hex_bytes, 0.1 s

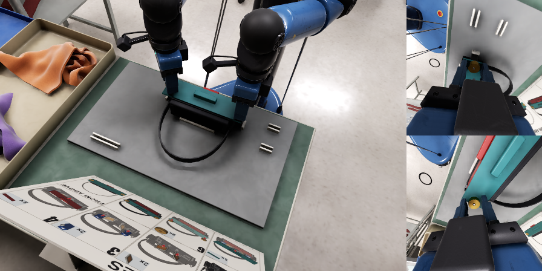R -68 548 480, 0 100 0, 29 0 -96, 34. L 110 548 402, 0 100 -1, -31 -1 -95, 34. Base. Camera 632, 2 86 51, 100 -3 0

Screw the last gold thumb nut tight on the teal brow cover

800800800805805617A288008028057FF800617A29800800800
